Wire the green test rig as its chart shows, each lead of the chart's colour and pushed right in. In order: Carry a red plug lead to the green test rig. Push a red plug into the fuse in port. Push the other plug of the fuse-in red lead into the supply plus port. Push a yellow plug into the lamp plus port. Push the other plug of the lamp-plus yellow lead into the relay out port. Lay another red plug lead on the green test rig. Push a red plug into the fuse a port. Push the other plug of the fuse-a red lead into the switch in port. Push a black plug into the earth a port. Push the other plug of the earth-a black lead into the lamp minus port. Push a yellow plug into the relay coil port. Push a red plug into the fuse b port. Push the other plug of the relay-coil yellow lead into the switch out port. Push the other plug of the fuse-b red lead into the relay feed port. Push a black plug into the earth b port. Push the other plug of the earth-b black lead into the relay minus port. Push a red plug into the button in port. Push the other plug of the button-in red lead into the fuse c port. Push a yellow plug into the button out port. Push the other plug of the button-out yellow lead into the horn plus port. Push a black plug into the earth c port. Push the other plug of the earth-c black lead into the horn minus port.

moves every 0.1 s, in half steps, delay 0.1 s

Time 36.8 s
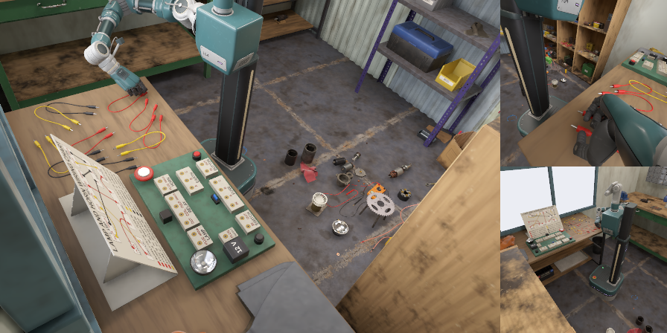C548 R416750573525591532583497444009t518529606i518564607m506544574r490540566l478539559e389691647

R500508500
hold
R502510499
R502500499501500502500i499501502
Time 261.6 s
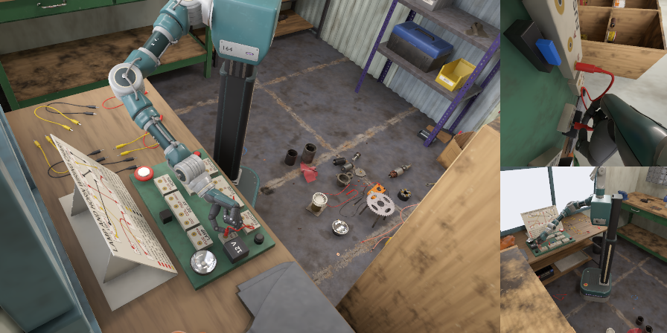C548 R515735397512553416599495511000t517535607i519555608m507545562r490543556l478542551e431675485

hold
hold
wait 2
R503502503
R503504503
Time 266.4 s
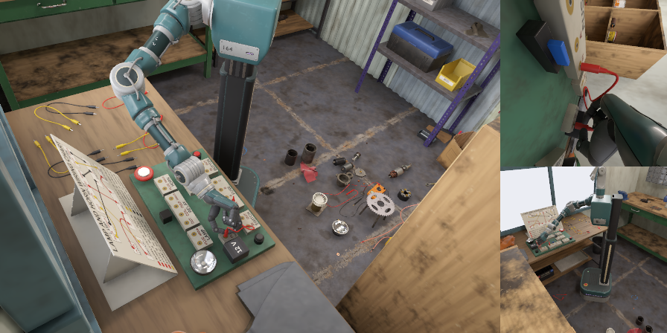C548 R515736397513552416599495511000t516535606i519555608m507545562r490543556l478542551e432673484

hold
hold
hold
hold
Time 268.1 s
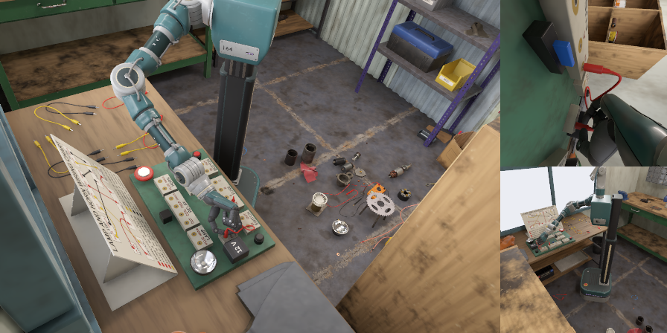C548 R515737397512553416599495511000t516535606i519555608m507545562r490543556l478542551e433674484

R501500504
hold
hold
hold
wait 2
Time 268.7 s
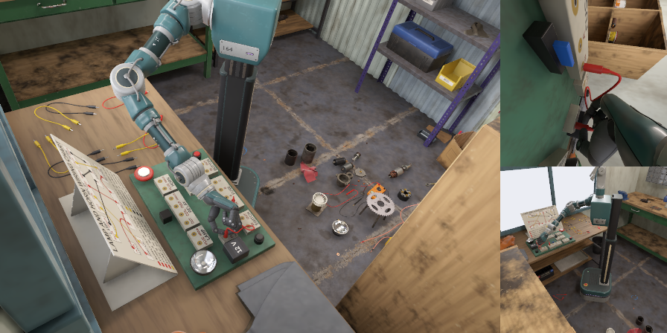C548 R514737397512553416599495511000t516535606i519555609m507545562r490543556l478542551e432674484

R503498503
R503496503
hold
Rt502512493i502488492l501500500
Rt502508496i501492495
hold
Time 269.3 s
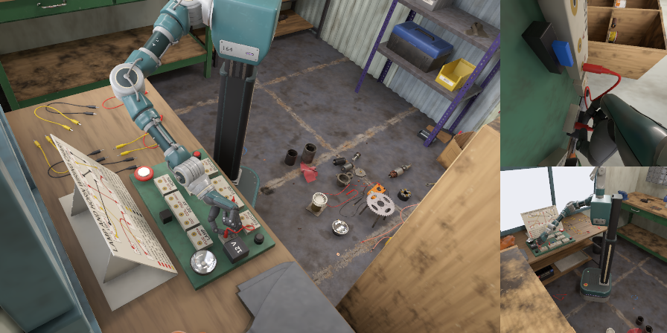C548 R514737397512553416599495511000t516535607i519555609m507545562r490543556l478542551e432674484

hold
hold
R503496503
R504494505
hold
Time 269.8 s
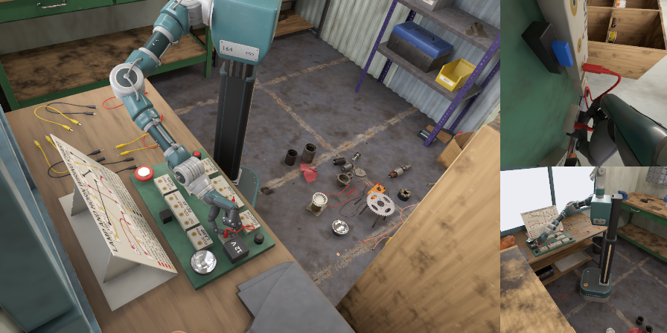C548 R514737397512553416599495511000t517535607i519555609m507545562r490543556l478542551e432675485

Rt502510495i502490494
Rt502512494i503489493
Rt502513493i503487492
Rt502515492i503486491
Rt502516491i503485490
Rt502517490i503484489
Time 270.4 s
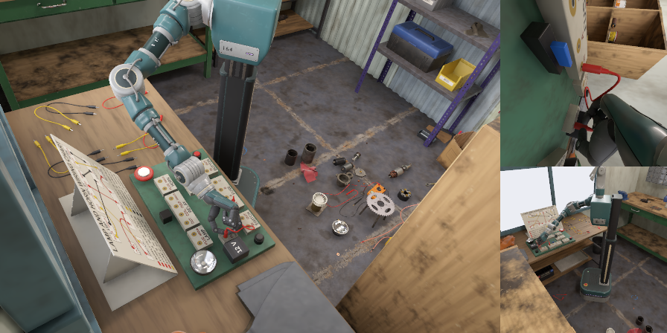C548 R514737397512553416599495511000t517535607i519555609m507545562r490543556l478542551e432675485

Ri503484489
hold
Rt501512493i501489492m500499503r500499502l500499501
R504498505t501503498i500500497m500498507r500498506l501499503
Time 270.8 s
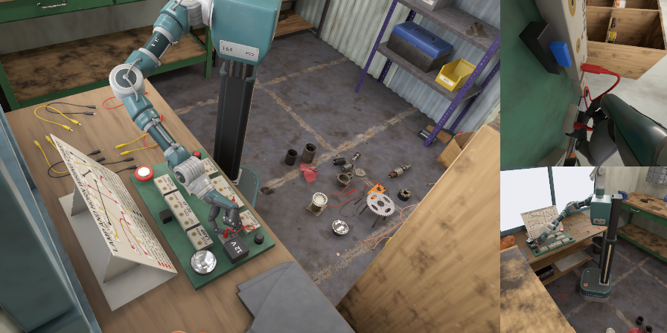C548 R515737397512553416599495511000t517535607i519555609m507545562r490543556l478542551e432675485

Rt500497499i498506498m500499507r501496507l501498507
R501502504t500496499i495508499m500500506r500498507l500499504
Rt500495500i497508500m499501506r500499505
Rt500498500i498503500r500500502l500500502
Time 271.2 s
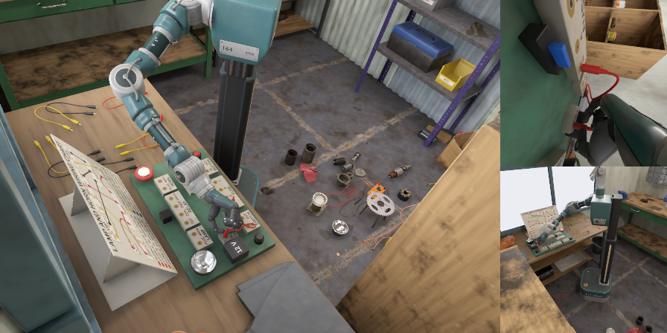C548 R515737397512553416599495511006t518532606i519562607m507543571r490540564l478540556e432675485

Ri499500500r500500501
Rm500500501
Rl500500501
R501500504
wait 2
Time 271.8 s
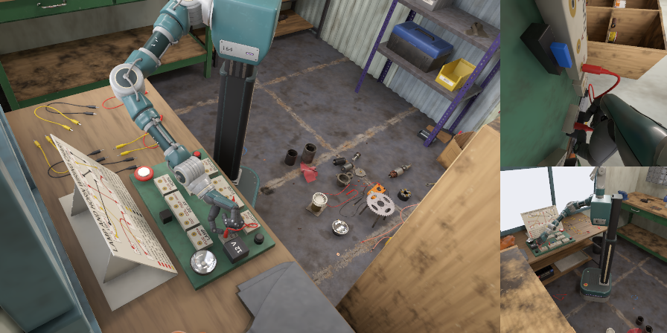C548 R514737397512553416599495511008t518531606i518563607m506544574r490540566l478540559e432675485

Rl501499501
hold
R503498509
R501494516
R500490525
R498482530
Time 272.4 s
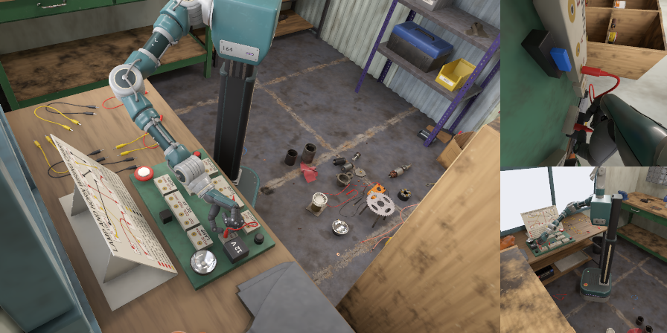C548 R514737398512553416599495511008t518531606i518563607m506544574r490540566l479539560e431677487

R498478532
R497474528
R498470526
R500464523
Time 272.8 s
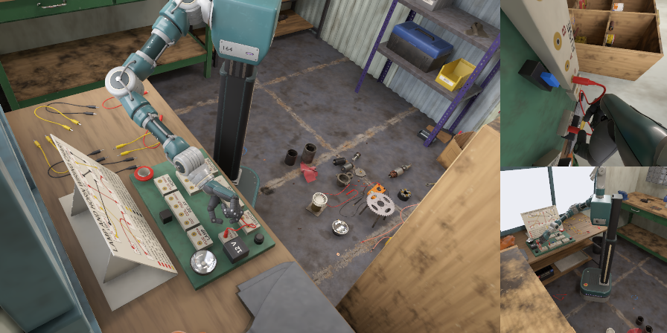C548 R513732404512553416599495511008t518531606i518563607m506544574r490540566l479539560e426684494

R500456519
R501450516
R502452512
R502462506e492496503
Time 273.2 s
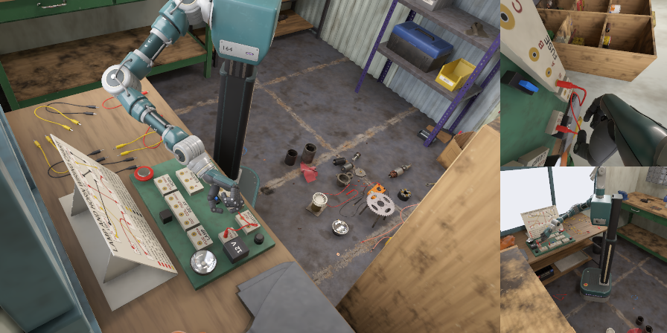C548 R513723408512553416599495511008t518531606i518563607m506544574r490540566l479539560e422685498

R503476501
R503488501
hold
hold
